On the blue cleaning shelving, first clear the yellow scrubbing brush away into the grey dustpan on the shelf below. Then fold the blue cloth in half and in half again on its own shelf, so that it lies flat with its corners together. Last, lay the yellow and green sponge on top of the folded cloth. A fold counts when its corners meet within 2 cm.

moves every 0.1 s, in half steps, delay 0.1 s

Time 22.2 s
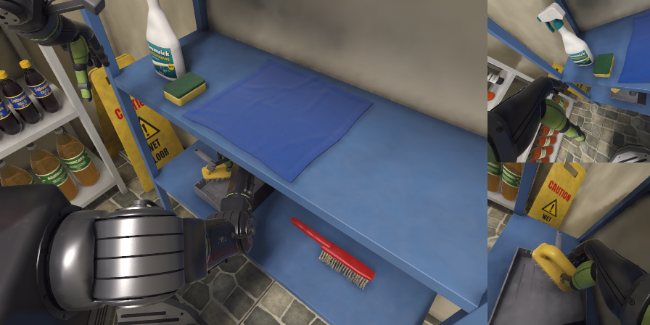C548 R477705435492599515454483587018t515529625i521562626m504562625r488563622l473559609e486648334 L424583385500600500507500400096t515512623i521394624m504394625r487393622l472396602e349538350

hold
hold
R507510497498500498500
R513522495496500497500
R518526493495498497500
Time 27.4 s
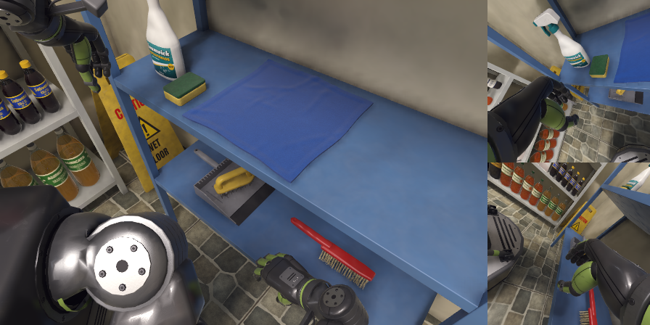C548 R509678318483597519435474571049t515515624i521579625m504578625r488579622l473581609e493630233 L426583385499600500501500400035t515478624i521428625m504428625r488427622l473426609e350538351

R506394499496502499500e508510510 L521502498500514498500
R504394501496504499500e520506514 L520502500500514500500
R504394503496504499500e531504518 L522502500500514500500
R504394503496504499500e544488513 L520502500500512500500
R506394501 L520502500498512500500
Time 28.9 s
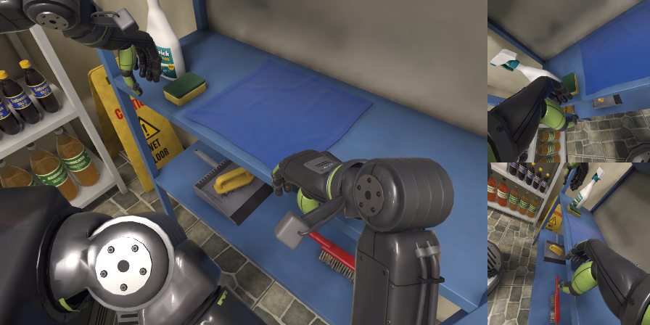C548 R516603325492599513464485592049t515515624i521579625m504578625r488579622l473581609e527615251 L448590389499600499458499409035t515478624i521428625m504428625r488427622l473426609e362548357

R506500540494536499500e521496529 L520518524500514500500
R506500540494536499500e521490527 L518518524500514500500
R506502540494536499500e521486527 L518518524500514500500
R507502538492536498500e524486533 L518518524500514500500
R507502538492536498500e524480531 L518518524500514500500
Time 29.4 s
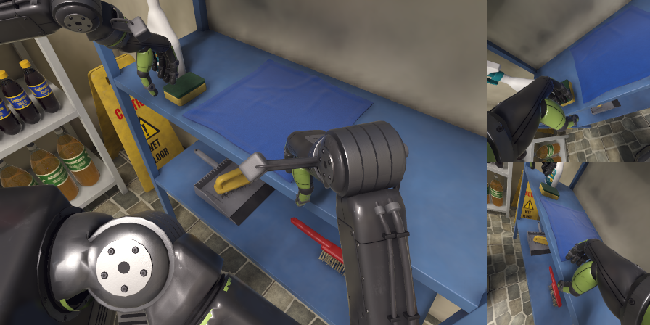C548 R518604335496600508497492600049t515515624i521579625m504578625r488579622l473581609e533612259 L453595395499600499446499416035t515478624i521428625m504428625r488427622l473426609e366554359

R507502538494536499500e523474529 L520518524498514500500
R507502538494536499500e524478542 L518518524498514500500
R507502538492536498500e527474548 L518520522500514498500
R507500538492536498500 L518518522500512498500
R505500536495534497500 L518516522500512500500
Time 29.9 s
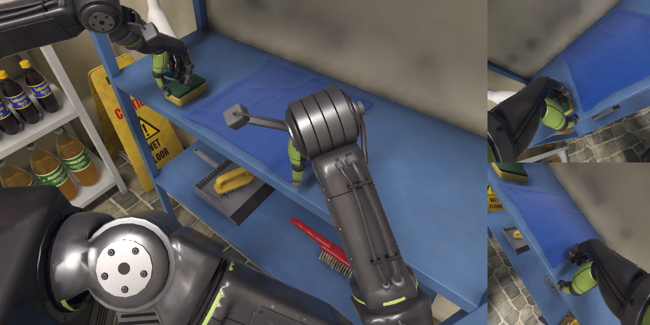C548 R521605346498600501531500595049t515515624i521579625m504578625r488579622l473581609e540604270 L459601402499600498435498424035t515478624i521428625m504428625r488427622l473426609e372561360

R505502534495532497500e518474544 L516514520500512500500
R505502527496524499500 L513512515500510500500
R502498519498516500500 L508508512500506500500
R500498508498510500500
hold
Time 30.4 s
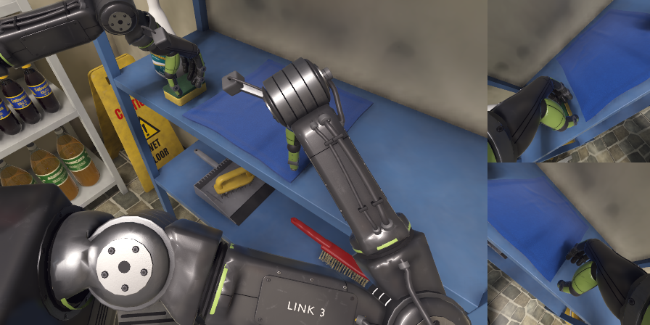C548 R523605353498600498552503585049t515515624i521579625m504578625r488579622l473581609e544598278 L463604406498600498429497430035t515478624i521428625m504428625r488427622l473426609e377565360

hold
L498498500
hold
hold
L498496500
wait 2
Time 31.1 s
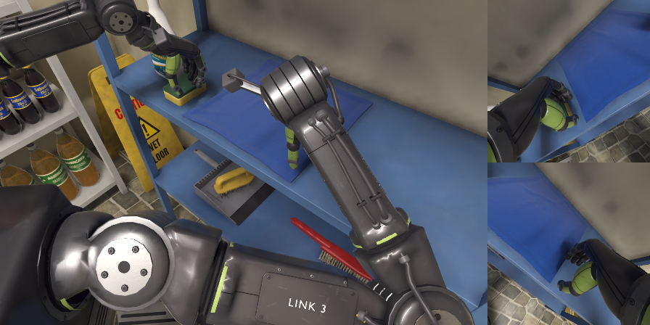C548 R523605353498600497553503585049t515515624i521579625m504578625r488579622l473581609e544598278 L463604406498600498429497430035t515478624i521428625m504428625r488427622l473426609e377564360

hold
R491510506t500507500i500495500m500495500r500495500l500494500 L506514491500502498500
R485522511 L516530483
R487524512i500495500m500495500r500494500 L515534485
R490524508i500498500m500499500e498516498 L510530490
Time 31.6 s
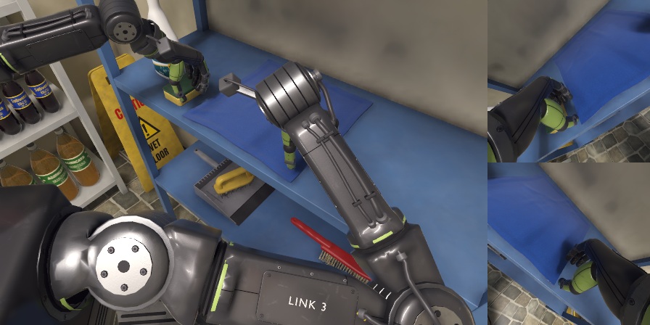C548 R521609355498600497553503585038t515521624i521574626m504573625r488574622l473575609e544598278 L466609404498600498428498431035t515478624i521428625m504428625r488427622l473426609e378567361

R493526503500498498500t500508498i500495499m500498499e495522495 L504528493
R494522501t500502500i500498500m500499500 L501524496
R496512499t500506499i500496499m500498500 L498514500
Rt500496501i500501501m500500501 L498504500
Ri500501500
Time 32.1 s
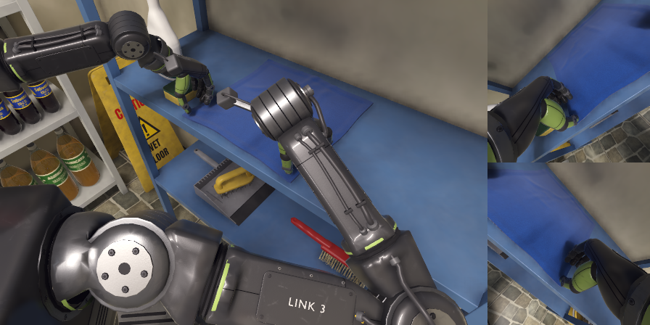C548 R520614355499600497552503585030t515526624i521570625m504572625r488572622l473575609e543600278 L467615403498600498428498431035t515478624i521428625m504428625r488427622l473426609e378570361

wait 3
R498498502
hold
hold
R500498500
hold
hold
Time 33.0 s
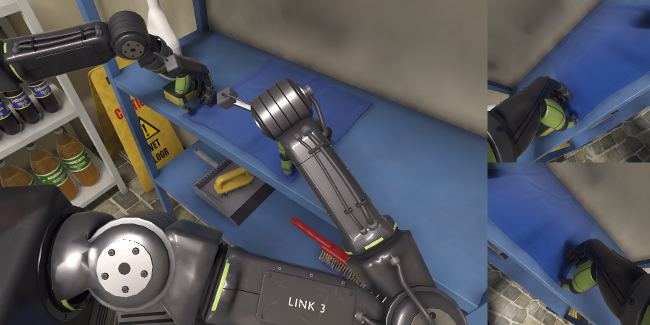C548 R520614356499600497552503585035t515522624i521572625m504572626r488572622l473575609e543600278 L467614403498600498428498431035t515478624i521428625m504428625r488427622l473426609e378570361

R498500500 L498500500
R498502500 L498502500
R498504500 L498504500
R496504499 L498506498
R496504499 L498506498
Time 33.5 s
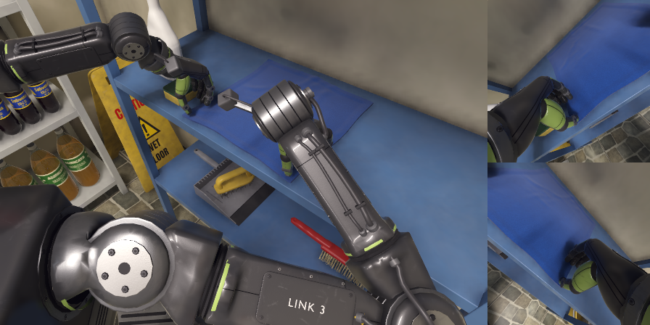C548 R520616356499600497552503585035t515522624i521572625m504572626r488572622l473575609e543601277 L467616403498600498428498431035t515478624i521428625m504428625r488427622l473426609e378570361

R498504500 L496504499
R498504500 L496504499
R498504500 L498506500
hold
hold
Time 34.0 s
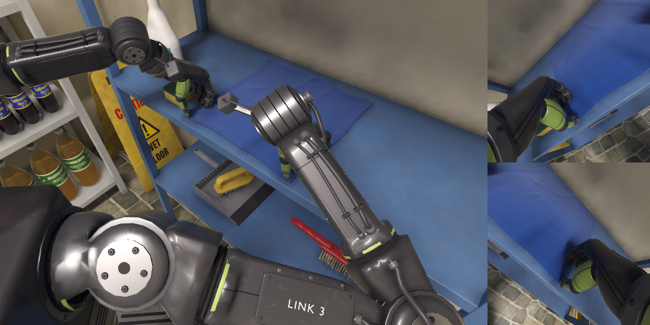C548 R520617356499600497552503585035t515522624i521571625m504572625r488572622l473575609e543601276 L466617403498600498428498431035t515478624i521428625m504428625r488427622l473426609e377571361

Rm501500500 L498500500
hold
hold
R498500500i500501501 L498500500
R498502500 L498502500
R498504500 L498504500
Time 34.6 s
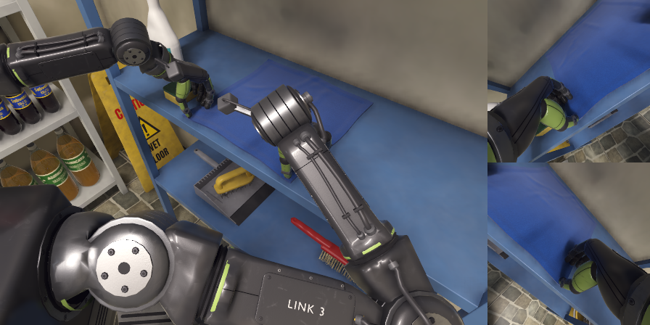C548 R520617356499600498552502585035t515522624i521571626m504572625r488572622l473575609e542601276 L466618403499600498428498431035t515478624i521428625m504428625r488427622l473426609e377571362

L498506500
Rm499501500 L498506500
hold
Lm500499500
Ri501502500
hold
Rt500505500i500494500m500496501r500494500l500494500 L498506500t500495500i500505500m500504501r500505500l500505500
Ri500495500
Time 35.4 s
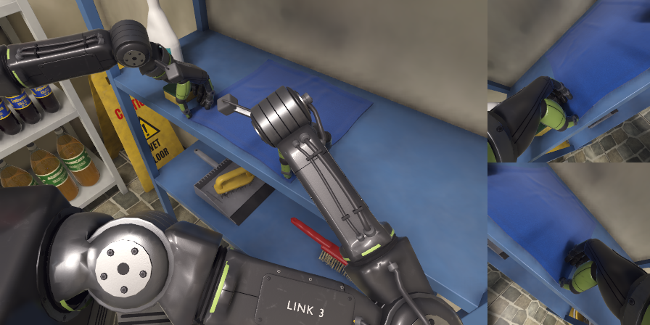C548 R520617356499600498552502585034t515523624i521571626m504571625r488571622l472574609e542601276 L466618403499600499428498431034t515478624i521429625m504429625r488428622l473426609e377572362

R498504500t500505500i500494500m500495500r500494500l500494500 Lt500495500i500505500m500504500r500505500l500505500
Rt500505500i500494500m500495500r500494500l500495500 Lt500495500i500505500m500505500r500505500l500505500
Rt500504500i500494500m500495500r500494500l500495500 L498506500t500495500i500505500m500505500r500505500l500505500
Rt500504500i500494500m500495500r500494500l500495500 Li500505500r500505500l500505500
R498506500t500504500i500494500m500495500r500494499l500496500 Lt500495500i500505500m500504500r500505500l500505500
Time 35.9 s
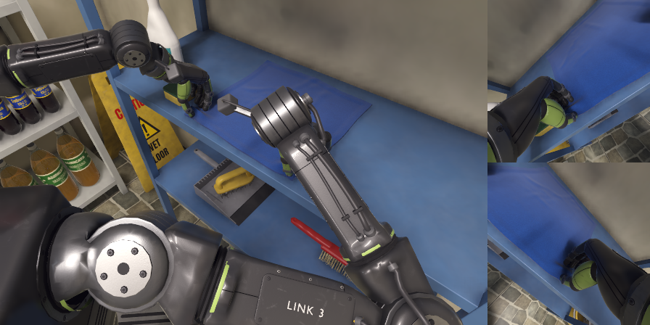C548 R520617356499600498552502585018t515530625i521562626m504563625r488561622l472565609e542601276 L467618403499600499428498431019t515470625i521437625m504437625r488437622l472435609e377572362

Rt500504500i500494500m500495500r500494500l500496500 Lt500495500i500505500m500504500r500505500l500505500
Rt500505500i500494500r500494500l500496500 Lt500495500i500505500m500504501r500505500l500505500
R498504498t500505500i500494500m500496501r500495500l500496500 Lt500495500i500505500m500504501r500505500l500505500
Rt500505500i500494500m500496501r500494500l500496500 L498508500t500495500i500505500m500504501r500505500l500505500
Rt500506500i500493499m500495500r500494500l500496500 Lt500494500i500506500m500505500r500505500l500505500
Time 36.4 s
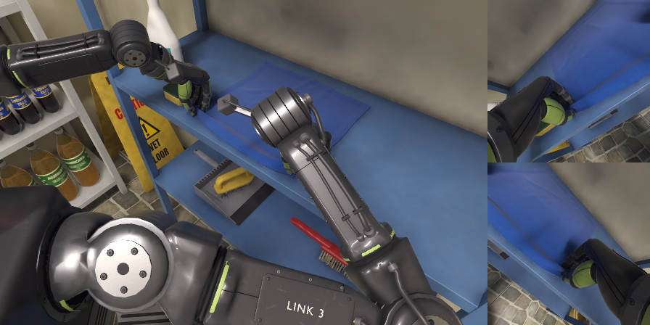C548 R520617356499600498552502585006t516535625i521554626m504557626r488552622l472559609e542602276 L467618403499600498428498431006t515464625i521443626m504443625r488444622l472443609e377572362

Rt499507499i500492498m500494499r500495500l500496500 Lt500494500i500506500m500505500r500505500l500505500
Rt499504499m500494499l500496500 L496506501t500492499i500507499m500505500r500505500l500505500
Rt499503499i499496499m500494500l500495500 Lt500497499i500503499m500506500r500506500l500505500
Rt500511497i499494498m500498499l500494500 Lm500506499
Rt501523492i498488495m501496497r500499500 Lt500489497i499506498m500502498
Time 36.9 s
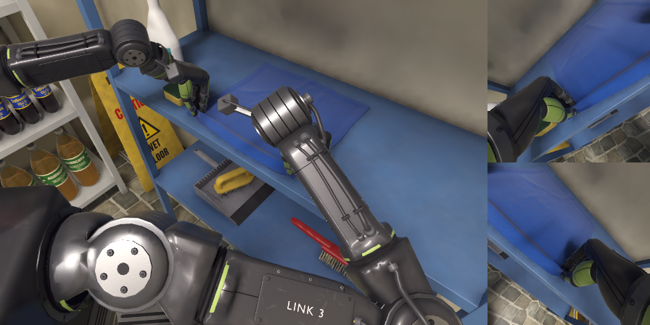C548 R520617356499600498552502585003t516534626i521551626m504552626r488548622l472553609e542602276 L467618403499600498428498431003t515464626i521446626m504448626r487451622l472449609e377572362

Rt503533486i498483492m501493495 Lt502477493i499512496m500504497l501501500
R498504500t503535484i498481491m501491495l501499500 L498506500t503467487i498518493m500507496
L498506502t504465483i498520491m501509495
hold
Lt502466484
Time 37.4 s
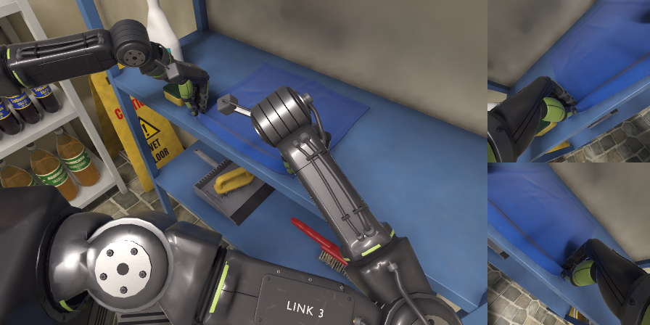C548 R520617356499600498552502585001t515537625i521552626m504554626r488547622l473549609e542601276 L467618403499600498428498431000t516461625i523447626m505449625r488453622l473451609e377572362

Lm500508496
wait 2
R495480495507490497500 L493480496505500497500t503466484
R488456487515480495500 L486454489507500493500
R483440482520474494500 L481438484510498492500
R480438478518470493500 L479434482510498492500
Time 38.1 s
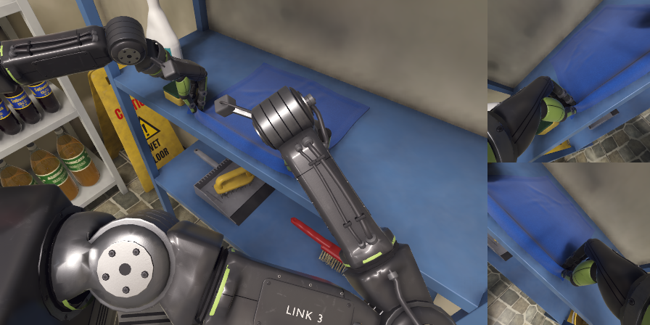C548 R519611354501600505544495590001t516537625i520553626m504554626r488547622l473549609e541606274 L465612401502600502428503431000t516461625i522447626m504448625r488453622l473451609e372567362

R480440478515468495500 L480438480508500491500
R480446478515466497500 L478442477506500493500e468466496
R480450476515466497500 L476446477505500495500e471466494
R479452473515466499500 L476450477505500495500e471468492
R477452473512466500500 L475454474505500497500
